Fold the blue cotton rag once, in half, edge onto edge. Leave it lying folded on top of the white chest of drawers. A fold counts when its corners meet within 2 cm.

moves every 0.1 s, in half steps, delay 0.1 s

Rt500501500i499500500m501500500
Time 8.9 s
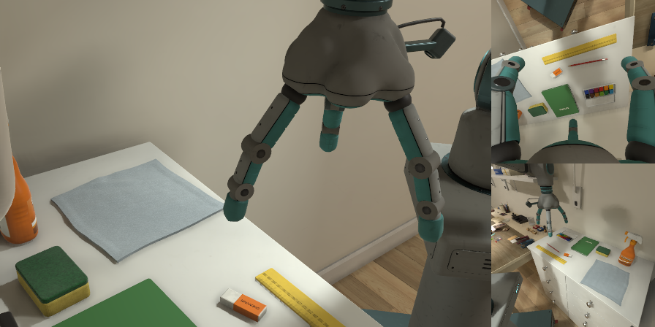C530 R525568360500600500488500401184t500394679i591553679m409553679e603483432

R494504511t500512500i490494500m510494500
R485512530500504500500
R477520549500506500500t500510499i491495499m509495499
R470526564500508500500t500507499i491495499m509495499
R467530574500510500500t500506500i490494500m510494500
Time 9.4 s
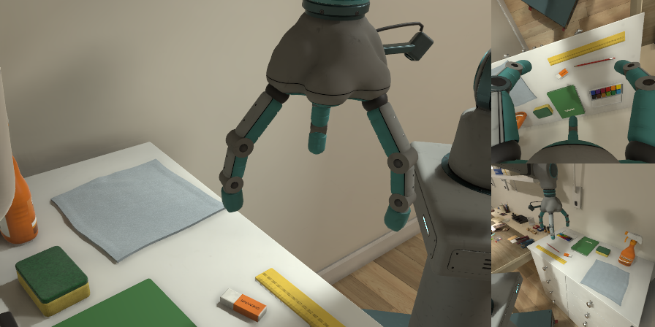C530 R519573372500600500483500401158t500410679i576544679m424544679e603482435

R462530577500512500500t500506500i490494500m510494500
R462534579502512500500t500506500i489494500m511494500
R462536579502512502500t500507500i490494500m510494500
R462536577502514502500t500508500i490494500m510494500
R464538578502514500500t500509500i489494500m510494500
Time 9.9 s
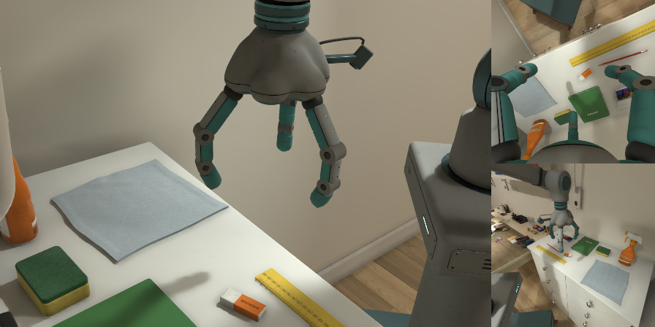C530 R509582392500600500472500404130t500420679i562536679m438536679e601482438

R464542578502514500500t500509500i490494500m510494500
R464542578502516502500t500509500i490494500m510494500
R463544575500514502500t500509500i490494500m510494500
R465546574500514500500t500509500i490494500m510494500
R465548572502514500500t500512500i490494500m510494500
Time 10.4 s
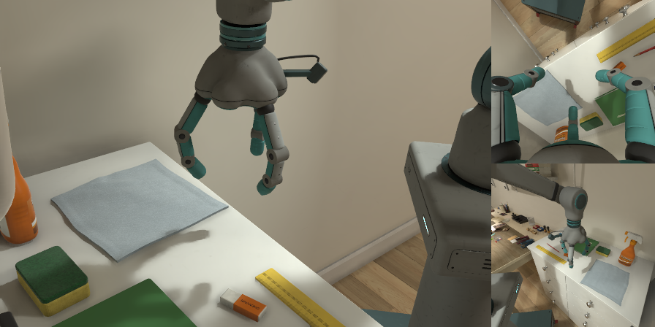C530 R498596415501600499458500409094t500436679i546526679m454526679e595484440

R465552570502512502500t500512500i490494500m510494500
R470554566502510502500t500512500i489494500m511494500
R475554557502510502500t500512500i489494500m511494500
R479548543502508502500t500512500i489494500m511494500
R485540530t500512500i489494500m511494500
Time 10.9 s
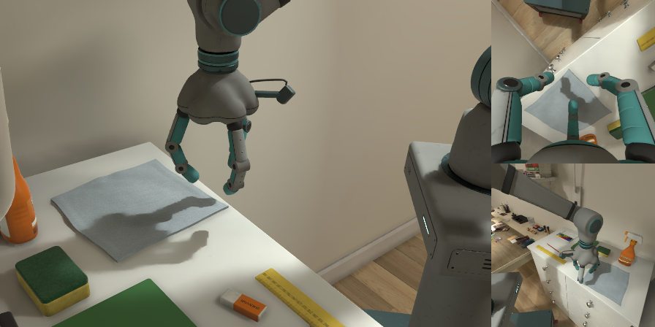C530 R491609430500600499450500413060t500453679i531518679m468518679e585488440

R491526517502502500500t500512500i495497500m505497500
R497510506t500512500i496497500m504497500
Ri499499500m501499500
R500498500t500504498i491495496m509495496
Rt500504500i499500500m501500500
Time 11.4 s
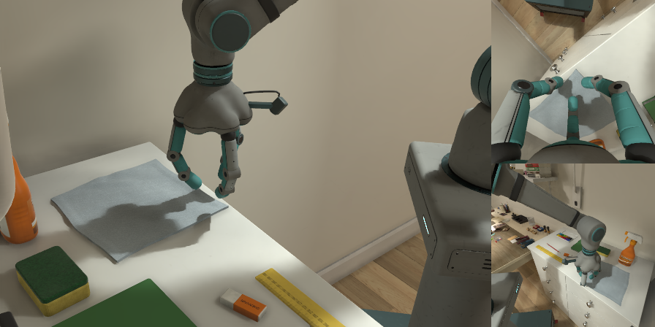C530 R490612432500600500450500414037t500469678i524513678m476514678e583489440

R504508499t500506498i493496497m507496497
R511522496500502500500t500511496i488493494m512493494
R511532494t500501500i499499500m501499500
R509534495t500497502i507504503m493504503
R506530499
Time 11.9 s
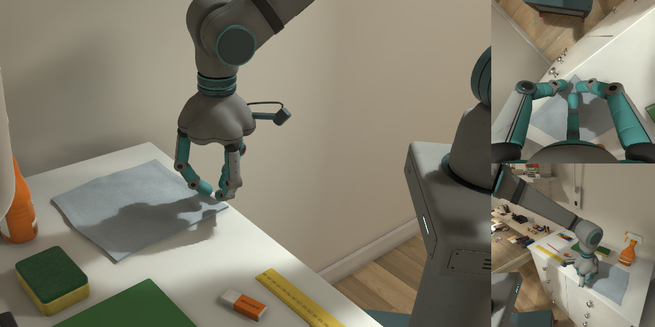C530 R492618431500600500449501414025t500474677i518510677m482510677e581490439

R502522500
R500514500500502502500
hold
Rm497502502
hold
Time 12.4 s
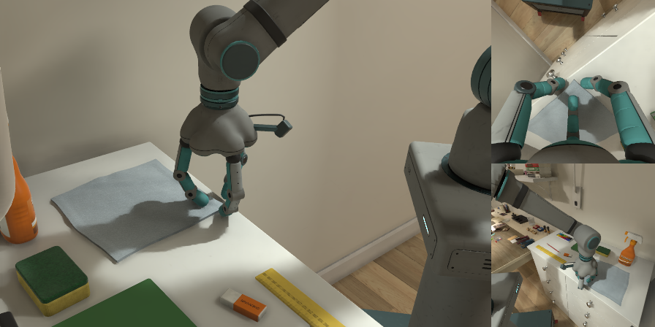C530 R492621431499600500448500415034t500472678i523513678m478512677e581491439

hold
Rt500504501i497498501m501500502
Rt500504500
Rt500505500i496498500m502499501
Rt500503499i496498498m502499499
Rt500508497i490495495m509495496
Rt500512494i485491491m514492492
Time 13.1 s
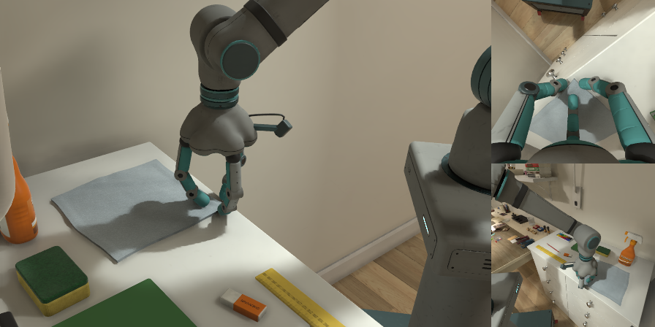C530 R492621431499600500448500415024t500478678i519511678m481511677e581491439

Rt500513493i483491490m516491491
Rt500499503i503502504m497502504
Rt500492504i508505505m492506505
Rt500501500i497499499m503500499
Rt500512493i484491489m515492491
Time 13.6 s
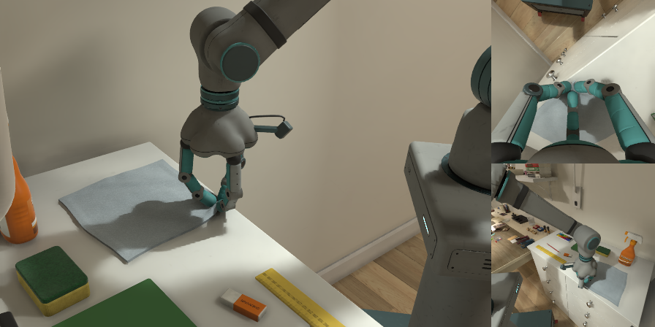C530 R492621431500600500448500415014t500483677i515508677m486507676e581491439

Rt500518490i477487484m521488486
Ri481490487
Rt500513493
R496492499m517492489
R490478501
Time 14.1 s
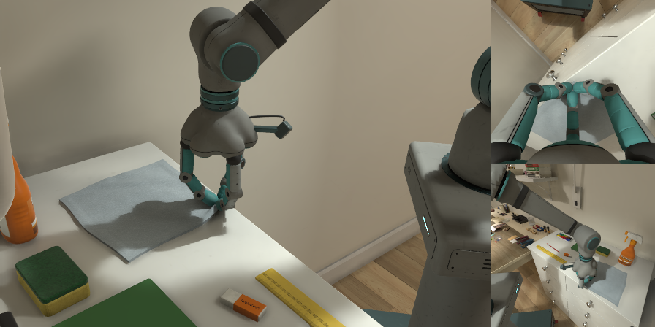C530 R492621431500600500448500415002t500488675i510505674m491504674e580491439

R477466503i481490487
R467460503m517492488
R463462503t500513492
R459468504
R469480504
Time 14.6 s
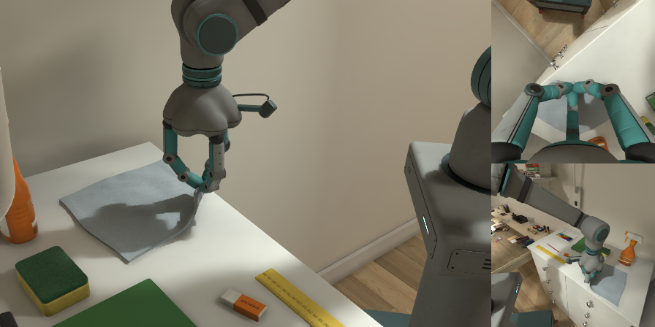C530 R483612432500600500448500415002t500488675i510505675m491504674e578491439

R488490500
R498498500m517492488
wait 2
R480492499499500504500
R458486498497500508500
R448484496496500512500
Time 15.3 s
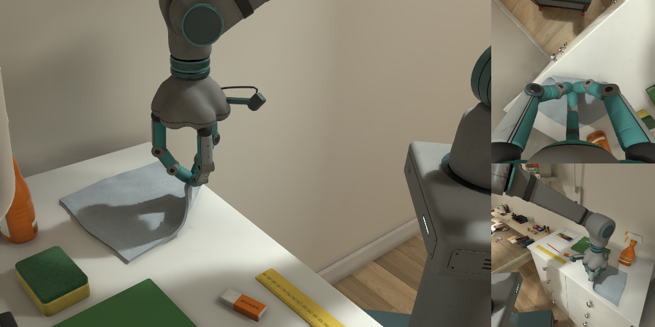C530 R477609432497600499448498415002t500488675i510505675m491503674e575492439

R443486492496498514500
R438490481497494518500
R440498471497490520500
R448504458499482520500
R455508447501472520500
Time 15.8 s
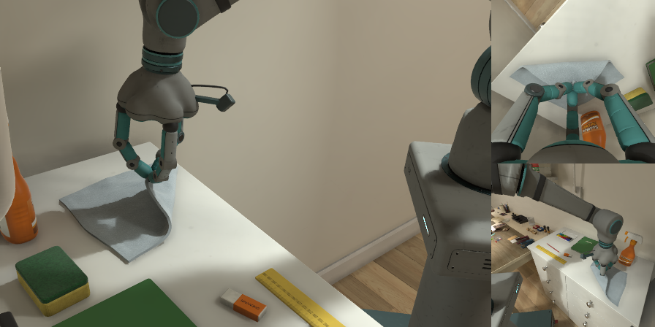C530 R460607425482598496457488411002t500488675i510505675m491503674e571495437

R471510437503468519500
R486508431506468515500
R510504435507466509500
R531504440507466505500
R538506449508468503500
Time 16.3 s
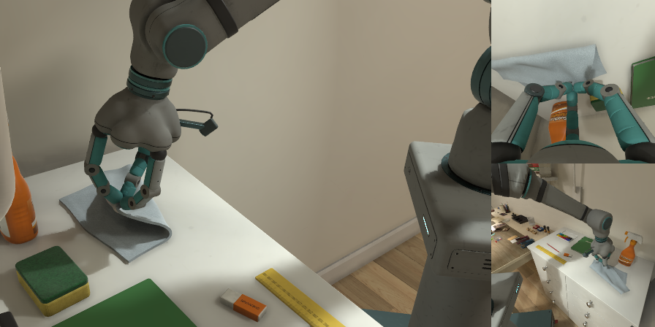C530 R458609409473596494485490402002t500489675i510506675m491503674e573495432

R538512459508468501500
R531516470508468501500
R523524479508470501500
R514528488504480501500
R505522497
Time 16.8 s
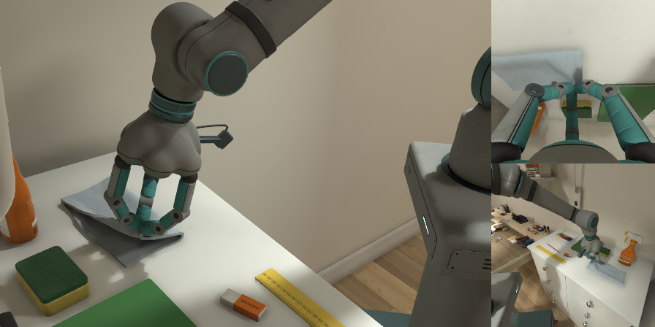C530 R466615400473596494515498401000t500489675i509506675m492501673e575495430

R502514500500498500500
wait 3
Rt500511494i484490489m513496491
Rt500501498i495496496m503502498
Rt500490502i507503502m491509504
Rt500487504i512506504m487511506
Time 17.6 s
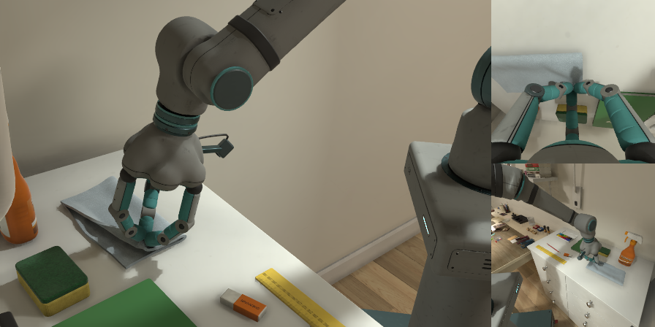C530 R466617400473596493516498401002t500488675i510507675m492501673e575495429

Rt500487505i513507505m485512507
Rt500494502i508504503m492505503
R500488500i503501501
R502470502500500498500
R505448505501500494500t500489500i510506500m490505500
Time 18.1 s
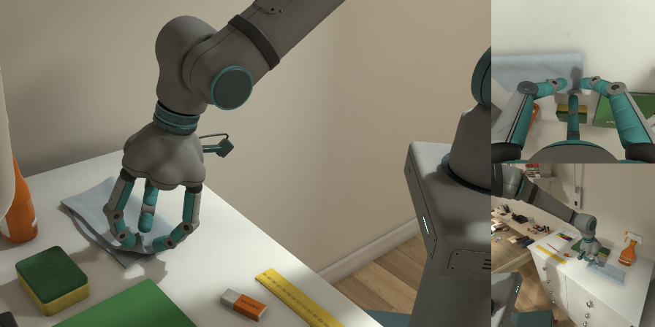C530 R467614400474596493516498401031t500475679i522512679m478513679e576494430

R511432510503500492500t500479500i520512500m480511500
R517424519503500490500t500469500i528516500m472516500
R530424531504500488500t500476500i522513500m478513500
R541432540504500486500
R550442548504500484500
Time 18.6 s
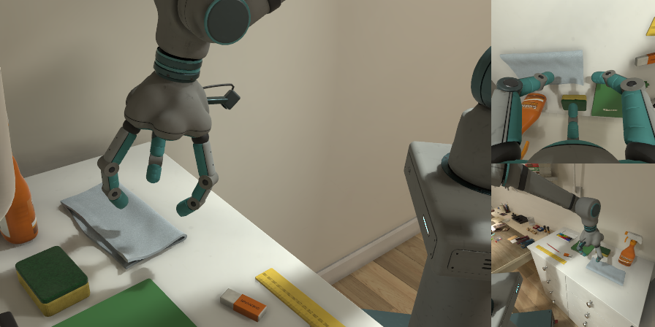C530 R472596405481598496516499401094t500443679i549528679m451528679e584489435

R557454555505500482500
R562462558502500484500
R564468558504500484500
R564476560504500486500
R560484557504500488500
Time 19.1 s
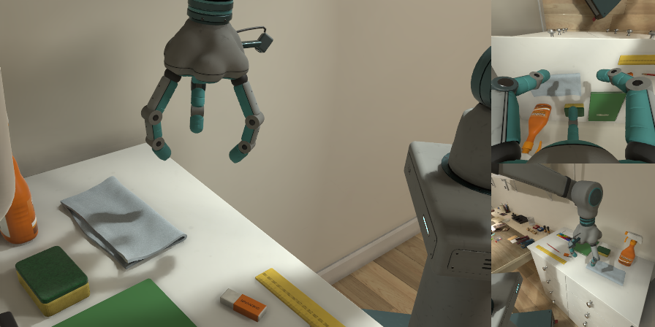C530 R489585421494600498516499401099t500441679i552530679m448530679e596484442

R552488548503500490500
R536492534503500492500
R516498514
hold
R500500500
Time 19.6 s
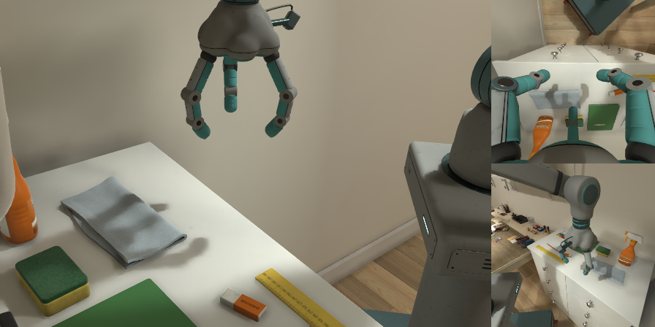C530 R499582430499600500515500401099t500441679i552530679m448530679e601482445

hold
hold
hold
hold
hold
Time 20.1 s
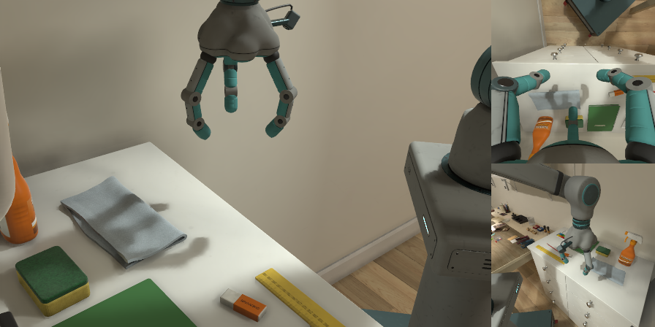C530 R499582430500600500515500401099t500441679i552530679m448530679e601482445

hold
hold
hold
hold
hold
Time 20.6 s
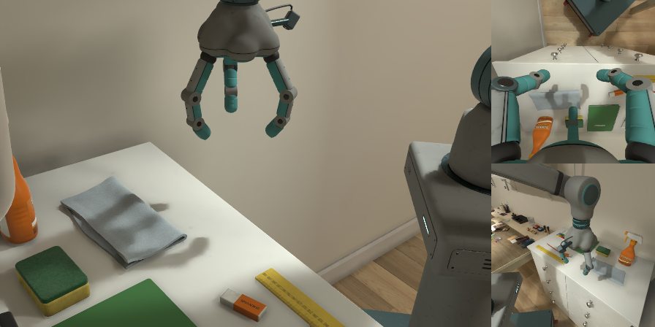C530 R499582430500600500515500401099t500441679i552530679m448530679e601482445

done
